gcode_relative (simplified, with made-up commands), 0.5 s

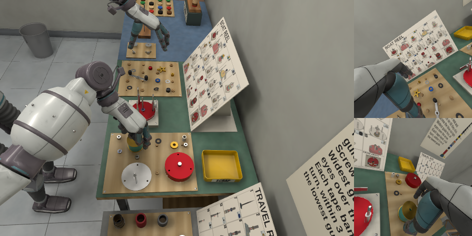R 581 -162 60, 0 -1 -100, 76 -65 1, 53, tips 21 8 153, 21 108 154, 8 55 93. L 627 226 168, 0 0 -100, -100 0 0, 119, tips 21 14 152, 30 -130 154, 6 -130 154. Base. Camera 643 -603 728, 11 62 -78, 99 -7 8

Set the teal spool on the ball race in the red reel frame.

T1 G91 G1 X0.0 Y-0.2 Z-18.3
